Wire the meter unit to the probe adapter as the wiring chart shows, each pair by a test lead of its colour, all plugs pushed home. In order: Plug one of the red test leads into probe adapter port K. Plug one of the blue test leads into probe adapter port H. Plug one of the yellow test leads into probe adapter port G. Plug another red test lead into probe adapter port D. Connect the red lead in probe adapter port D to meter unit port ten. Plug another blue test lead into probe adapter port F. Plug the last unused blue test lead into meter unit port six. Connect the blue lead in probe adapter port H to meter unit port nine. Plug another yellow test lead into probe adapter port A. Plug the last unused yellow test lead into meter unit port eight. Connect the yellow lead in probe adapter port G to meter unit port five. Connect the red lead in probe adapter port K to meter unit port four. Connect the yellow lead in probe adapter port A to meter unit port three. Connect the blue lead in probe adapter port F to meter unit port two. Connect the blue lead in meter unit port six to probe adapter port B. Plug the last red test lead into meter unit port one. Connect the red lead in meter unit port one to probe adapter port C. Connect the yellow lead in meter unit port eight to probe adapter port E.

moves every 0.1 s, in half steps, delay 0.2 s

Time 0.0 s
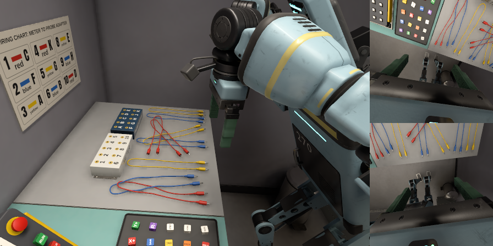C532 R549571451500600501491499600110e593525512 L524569357499600500491500600110e571536299

hold
R500494500 L500494500e493506499
R503480500e506480500 L501478501e483514497
R503464500500500503500e510462498 L503460500500500503500e480508500
R503450500e513450496 L503448500e483496506
R503440500e513446493 L503440500e489484511
R503448500e511448494 L501448501500500500500e495478511
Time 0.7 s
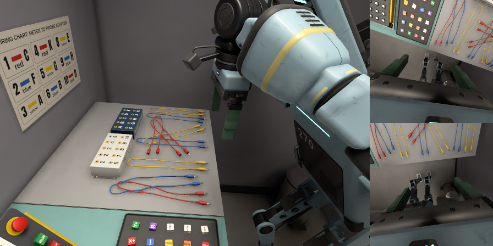C532 R550562451499600501491499600110e595518512 L525560357498600500491500600110e567537300

R500456500e510450496 L501454501e499474510
R500458500499500501500e513450496 L501458501499500501500e502472510
R500458500e513450496 L500460500e504470510
R500460500e510448493 L500462500500500500500e507468510
R497468500501500499500e507448490 L497468500e513466510
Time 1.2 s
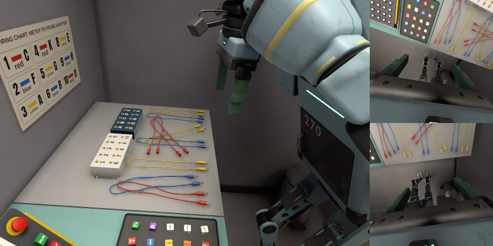C532 R550550451498600500491500600110e598504510 L525548357497600500491500600110e567530303

R494482500e504452490 L494484500500500497500e514470508
R493500499500500497500 L493504499501500496500
R494506500500500497500 L494510500
hold
hold
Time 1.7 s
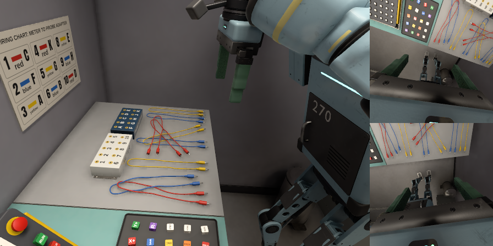C532 R549547451501600501491499600110e598495508 L524546357500600500491500600110e569525305

hold
B500500501
B503500507
L499500499 B507500519
B512500533
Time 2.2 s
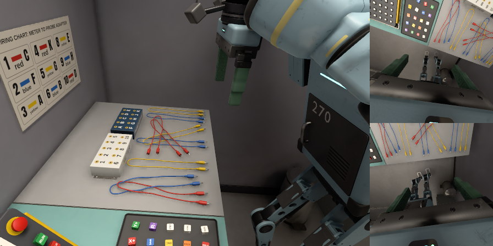C532 R548547450500600501491499600110e597495508 L525545356499600500490500599110e569525304

B517500546
B522500557
B525501566
R499500499 B526501572
B527501575
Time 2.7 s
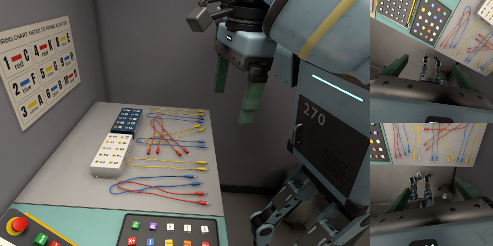C532 R531547431500600501473499596110e569495497 L524545334499600500472500596110e578525291

B528501575
B527501573
B525501568
B522501561
B519500551
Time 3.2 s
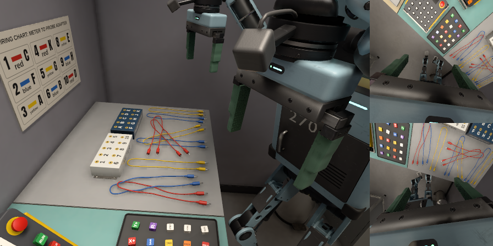C532 R511547396500600501448499585110e530495470 L531545301499600500447500585110e595525274

B514500540
B509500526
B504500512
hold
hold
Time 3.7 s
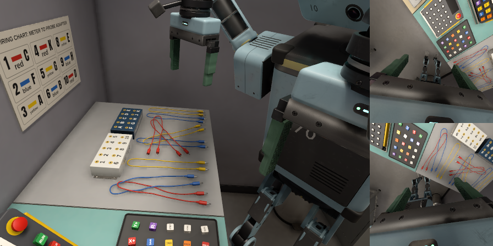C532 R506547378500600501437499578110e515495454 L538545287499600500437499577110e604525268

hold
hold
hold
hold
hold
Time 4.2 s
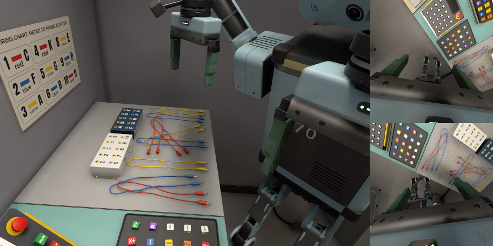C532 R506547379500600501437499578110e515495455 L538545287499600500437500578110e604525268

hold
L500500500
R500502500499502499500
R503502500497506497500
R504504501497510494500
R507504501496514493500e507496507
R507506501494516492500
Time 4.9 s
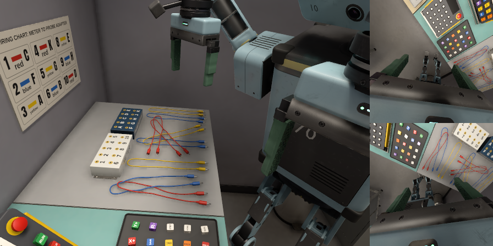C532 R507547379502600499441502580110e515496455 L538545287499600500437500578110e604525268

R508506500494520489500e510496513
R508508500494524486500e512496514
R510506498490528485500e513498518
R511506500490532482500e512500522
R513506498488536480500e512502522
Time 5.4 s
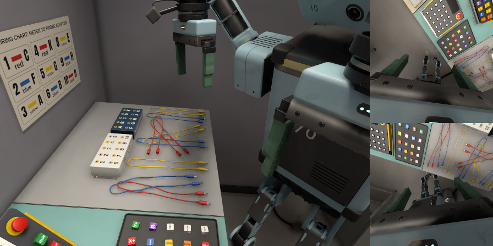C532 R509549379512599491459513590110e518495459 L538545287499600500437500578110e604525268

R511504497488542478500e513502524
R510502496488546475500e515502525
R507500493487548473500e515502528
R506498491485552469500e516504529
R500496492485556463500e517506531
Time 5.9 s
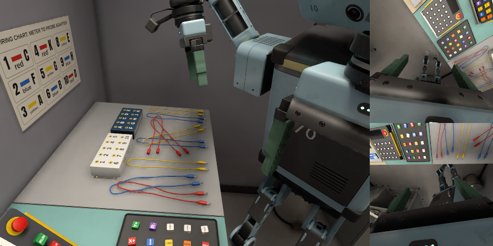C532 R512550377527592470507529595110e522495466 L538545287499600500437500578110e604525268

R496492490485560461500e518508534
R490488490484562459500e519510535
R484486490484564456500e520512536
R476484493484568451500e520514536
R469482495484570445500e520516539
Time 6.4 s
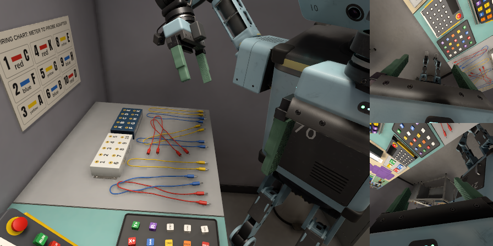C532 R510548375533575443562528573110e527497474 L538545287499600500437500578110e604525268

R459482499482572441500e520518539
R449486504482574438500e520520539
R441486512481574434500e520522539
R435492521479574430500
R428500528479574424500
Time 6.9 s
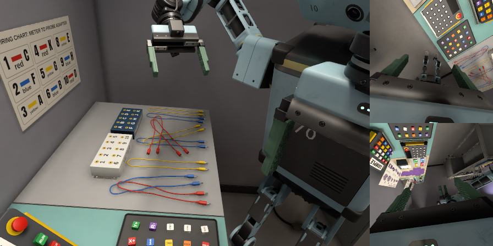C532 R497543376515544412598481507110e532502485 L538545287499600500437500578110e604525268

R424512538477574420500
R422522547475574417500
R425534555475572414500
R428544563473572410500e519536535
R430554572470574407500e520542536
